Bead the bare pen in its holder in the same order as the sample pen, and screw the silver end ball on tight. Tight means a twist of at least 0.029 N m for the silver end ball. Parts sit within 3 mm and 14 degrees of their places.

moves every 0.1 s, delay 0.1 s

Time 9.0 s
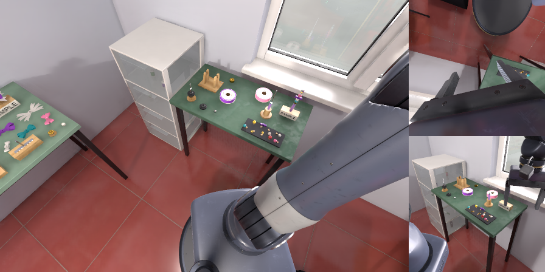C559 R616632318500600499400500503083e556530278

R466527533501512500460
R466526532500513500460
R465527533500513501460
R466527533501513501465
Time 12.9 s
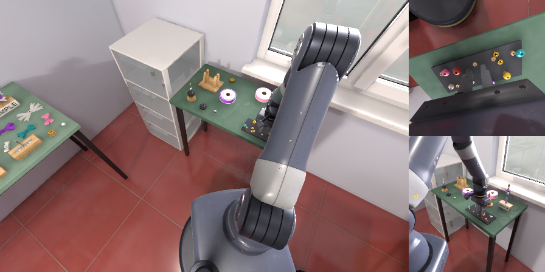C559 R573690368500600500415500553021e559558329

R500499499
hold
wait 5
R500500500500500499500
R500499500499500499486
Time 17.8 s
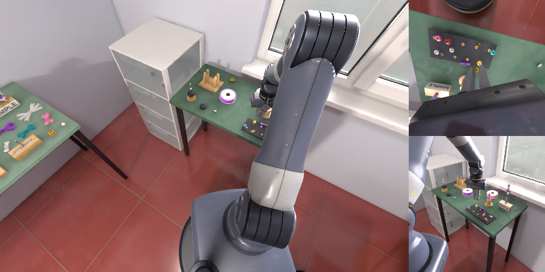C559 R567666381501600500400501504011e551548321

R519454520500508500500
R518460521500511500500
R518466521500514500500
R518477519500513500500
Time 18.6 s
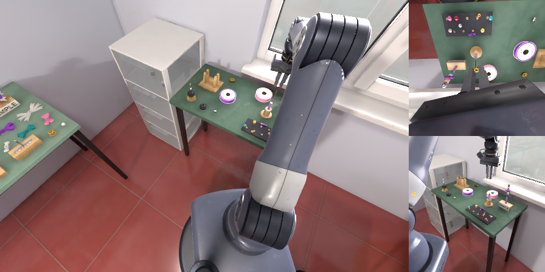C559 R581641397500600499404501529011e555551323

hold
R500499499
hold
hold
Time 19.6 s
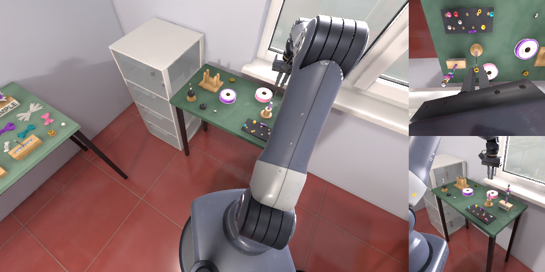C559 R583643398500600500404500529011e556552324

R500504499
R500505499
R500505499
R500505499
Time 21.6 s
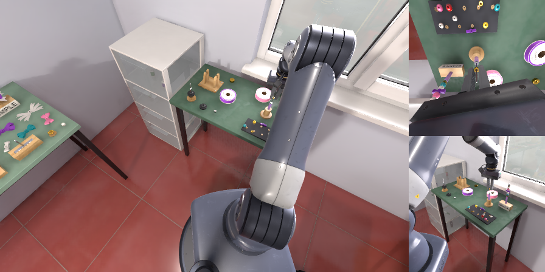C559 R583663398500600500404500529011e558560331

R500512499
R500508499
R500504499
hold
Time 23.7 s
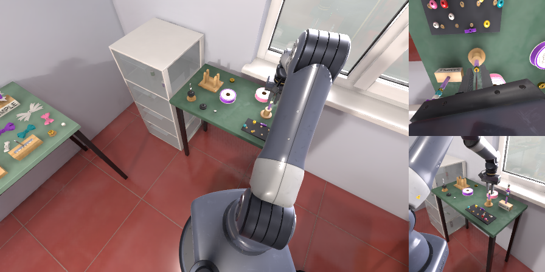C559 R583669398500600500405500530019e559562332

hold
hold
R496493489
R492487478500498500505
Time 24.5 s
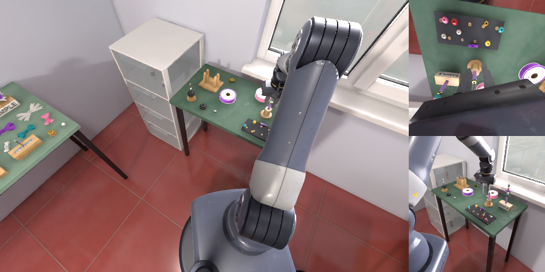C559 R575665388500600500400500509024e555554326

R474509487500473500500
R473510486500473500500
R473509486500473500500
R473509486500473500500
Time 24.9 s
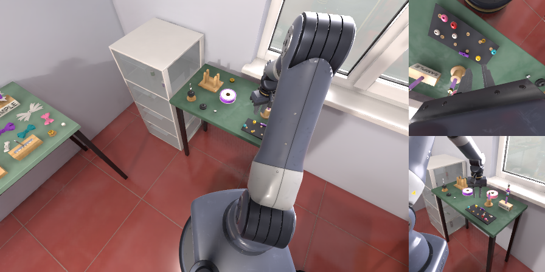C559 R562670381500600500407500462024e549550324

R474512487500473500500
R476514489500475500500
R482517492500484500500
R491518496500494500500
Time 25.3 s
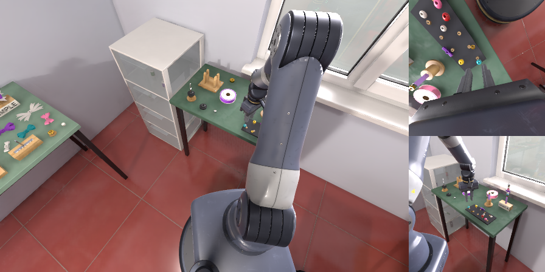C559 R552677377501600500426501433024e544551326

R498515500
R503510502
R503505501
hold
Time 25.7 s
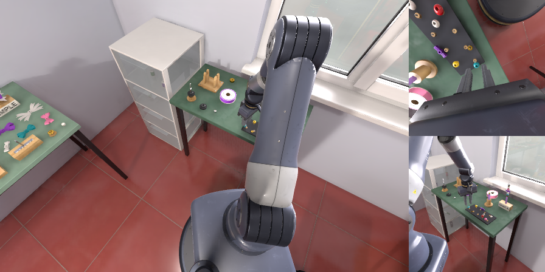C559 R552682377501600500426500432024e544554329

hold
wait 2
R500509499
R501518499
R501518499
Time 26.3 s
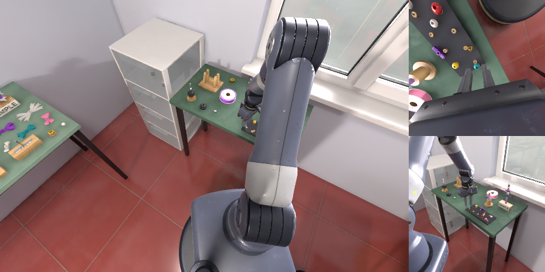C559 R552686377500600500426500432024e545557331

R500512500
R500505500
hold
hold
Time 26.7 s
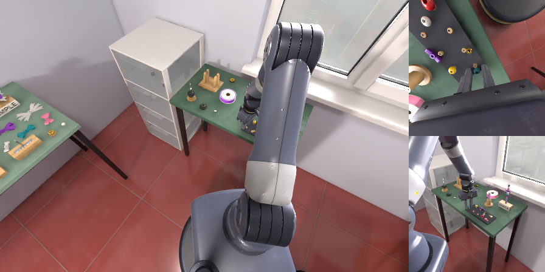C559 R552689377500600500426500432024e545559333

R500499499500500500484
hold
hold
hold
hold
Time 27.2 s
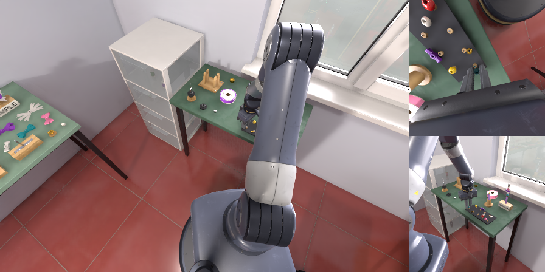C559 R552689377500600500426500432015e545559333

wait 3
R500486500
R502472500500502500500
R507464504500511501500
R514462508500522501500
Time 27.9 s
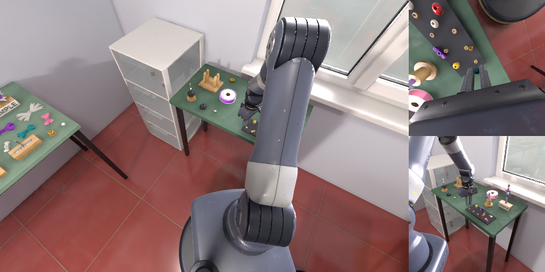C559 R553679378500600500422500438015e545553328

R519463512500527500500
R522465514500528500500
R523465514499529500500
R523465514500529500500
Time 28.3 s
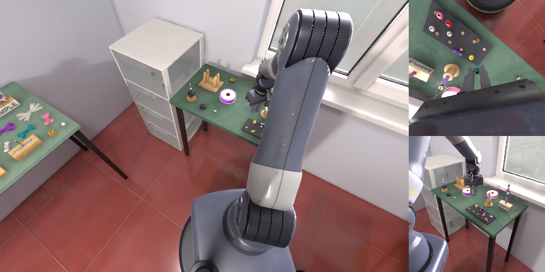C559 R561665384500600500404500471015e547549323

R523466515500528500500
R523466515500528500500
R523469515500526500500
R525473515500522500500
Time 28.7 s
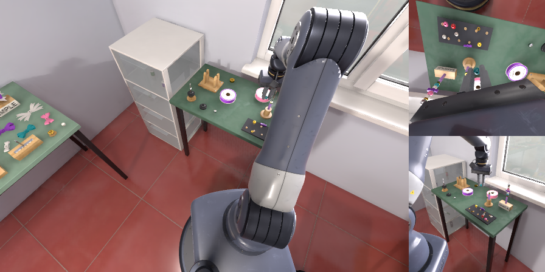C559 R571650390500600500401500514015e551548321

R523482514500513500500
R520490513
R516495510
R512498507
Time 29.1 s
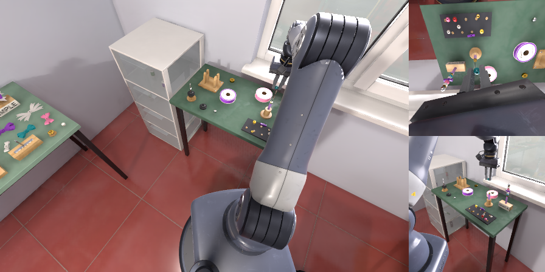C559 R581643397500600500405500530015e556552323

hold
R501500500
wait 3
R499500499
R499502499
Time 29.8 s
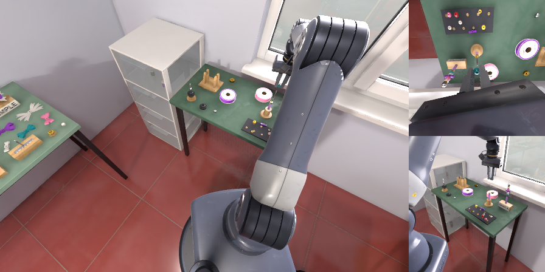C559 R583643398500600500405500530015e556552324

R499504499
R500505499
R500504499
R500504499
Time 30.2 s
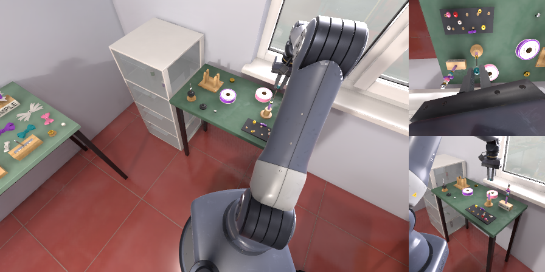C559 R583645398500600500405500530015e557553325

R500504499
R500504499
R500504499
R500504499
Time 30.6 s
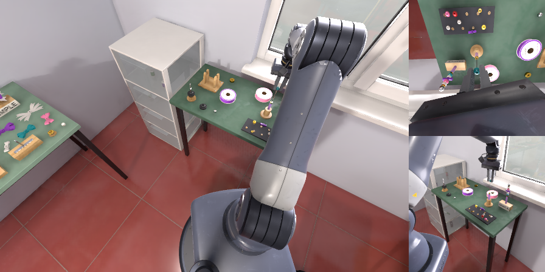C559 R583647398500600500405500530015e557554325

R500504499
R500504499
R500503499
hold
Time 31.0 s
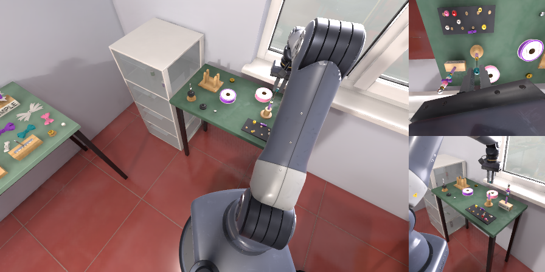C559 R583649398500600500405500530015e557554326

hold
hold
R500509499
R500520499
R500525499
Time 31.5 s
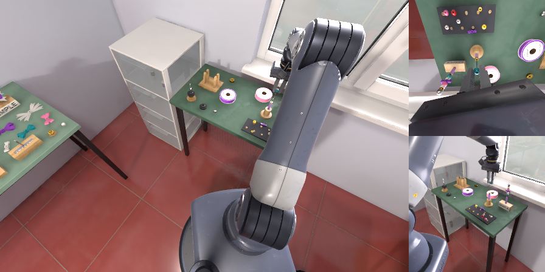C559 R583653398500600500405500530015e558556327

R500524499
R500522499
R500517499
R500513499
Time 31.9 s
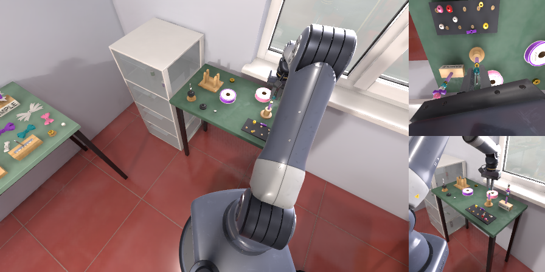C559 R583663398500600500404500530015e559560330

R500508499500500500514
R500504499500500500508
hold
hold
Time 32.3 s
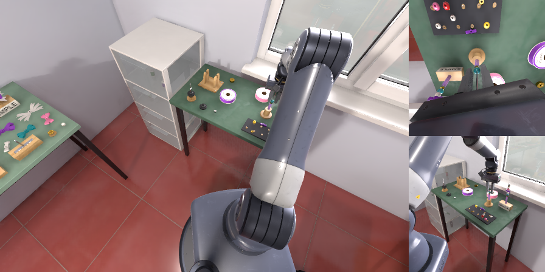C559 R583667398500600500404500530023e559561331

hold
hold
R497493489
R494489477
R494494467
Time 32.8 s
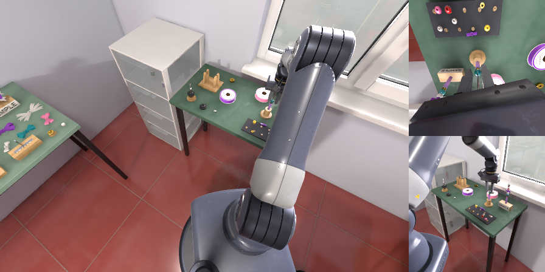C558 R581660397500600500404500530023e557553332

R496504461
R498514458
R500520460
R500522465
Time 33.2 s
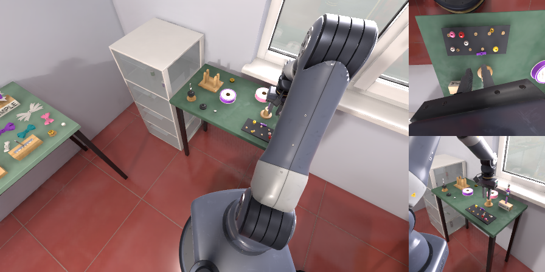C559 R580670376500600500404500530023e558550321

R500521471
R500520478
R500519485
R500515492
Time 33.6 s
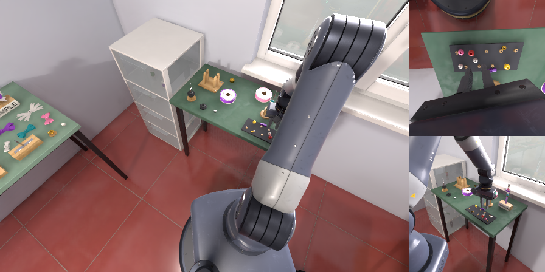C559 R580679366500600500404500529023e560551321

R500510497
R500505499
hold
hold
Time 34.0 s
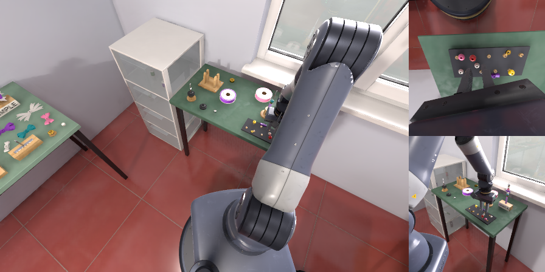C559 R580682365500600500404500529023e561553323

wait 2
R500509500
R501518500
R501518500
R500512500
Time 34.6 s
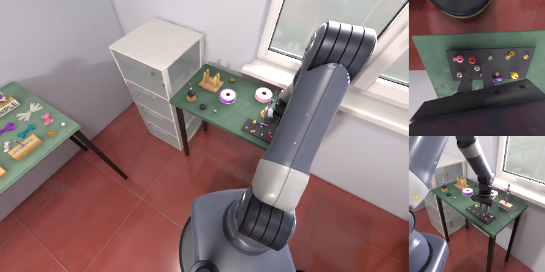C559 R580687365500600499404500529023e562555325

hold
R500501499
R500500499500500500485
hold
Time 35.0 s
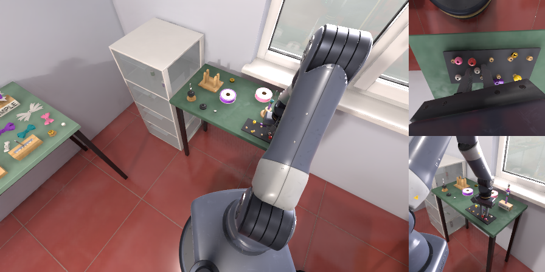C559 R580690366500600500404500529020e563558327

hold
hold
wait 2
R500485500
R500470502
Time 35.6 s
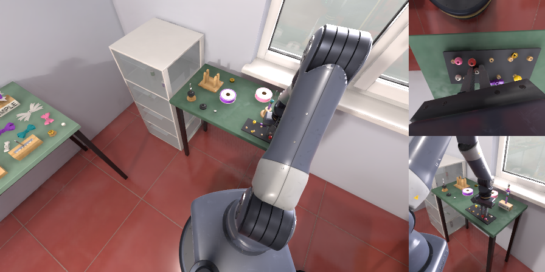C559 R580689366500600499404500529013e562556326

R500460509
R501457517
R502455524
R502455528
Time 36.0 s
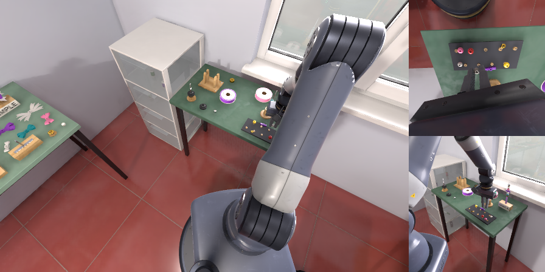C559 R581671371500600500404500530013e558549319

R501456529
R502457528
R502461529
R502469528
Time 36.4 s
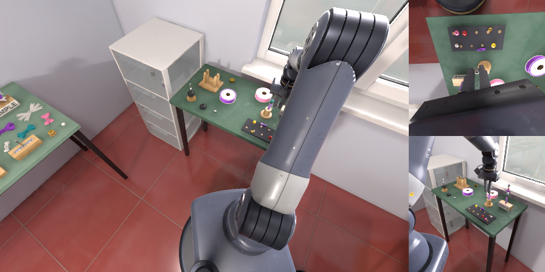C559 R582652384500600499405500530013e556547318

R502480526
R502489524
R501495519
R501498512
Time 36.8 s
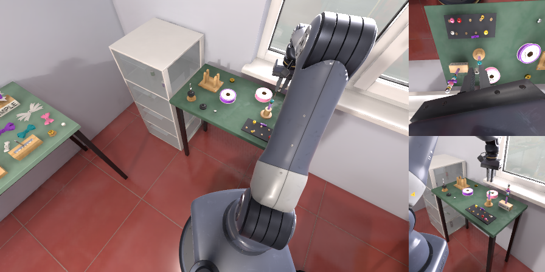C559 R583644396500600499405500530013e556552324

R501499506501500500500
R500500501
hold
hold
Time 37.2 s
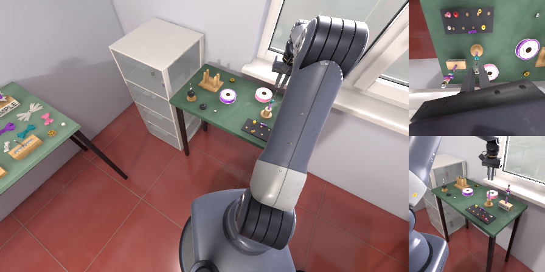C559 R583644398500600500405500530013e556553324

hold
R500501499
R500503499
R500504499
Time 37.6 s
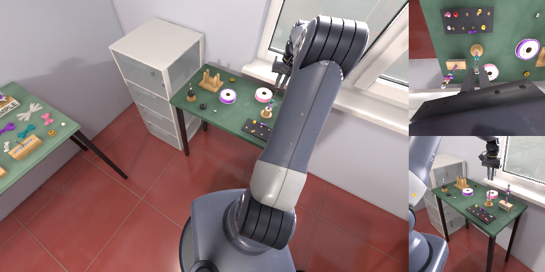C559 R583644398500600500405500530013e557553324

R500505499
R500505499
R500505499
R500504499
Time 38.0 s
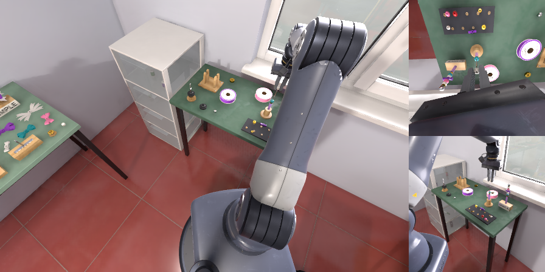C559 R583647398500600500405500530013e557554325

R500504499
R500505499
R500505499
R500503499
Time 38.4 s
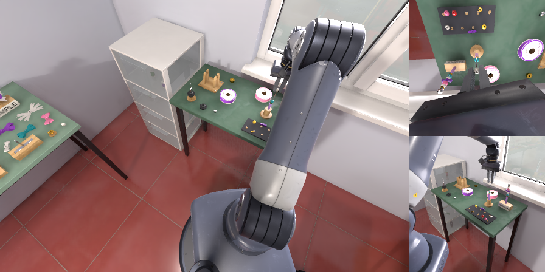C559 R583649398500600500405500530013e557554326

R500501499
hold
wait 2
R500511499
R500523499
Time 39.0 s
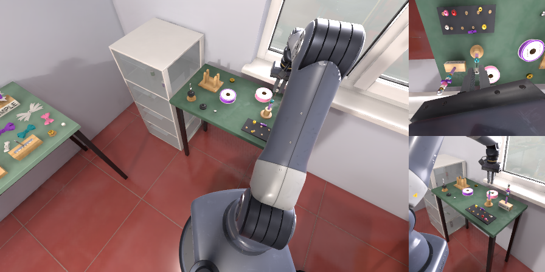C559 R583650398500600500405500530013e557555327

R500526499
R500521499
R500516499
R500511500500500500515
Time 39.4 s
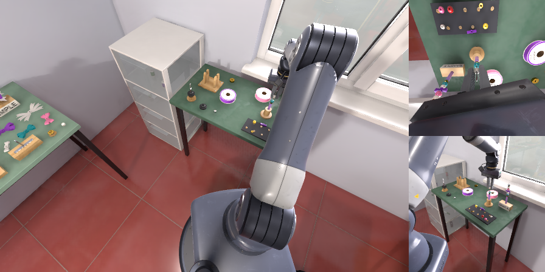C559 R583660398500600500404500530013e558558329

R499505500500500500508
hold
hold
hold
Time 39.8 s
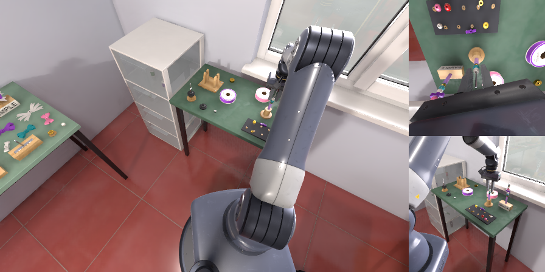C559 R583663398500600500404500530021e559560330

hold
R497493487500502500500
R493490475500504500519
R489502469500509500500
R488519470500513500500
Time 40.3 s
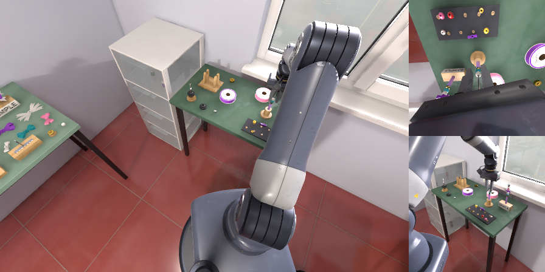C558 R580657395500600500406500534028e556550329

R488529473500510500500
R490531479
R493530485
R496525490
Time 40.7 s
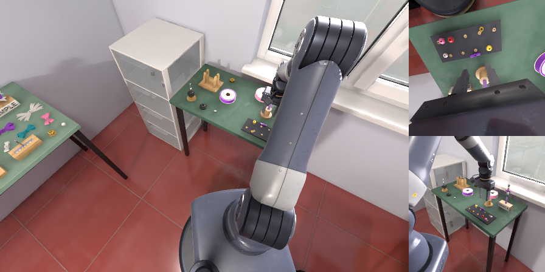C559 R576674381500600500411500545040e557554326

R498519494
R499512497
R500506499
hold
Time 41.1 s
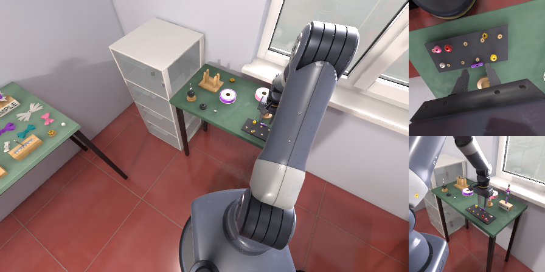C559 R575682379500600500410500545040e557557329

R500499500
hold
hold
R500509499
R500518499
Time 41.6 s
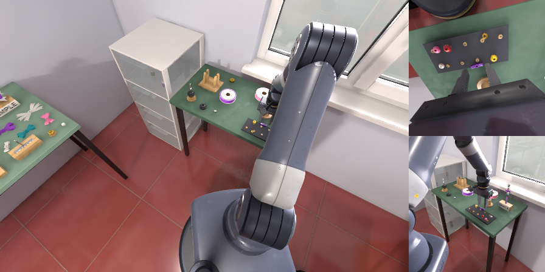C559 R575682379500600500410500545040e557557329

R500518500
R500512500
R500505499
hold
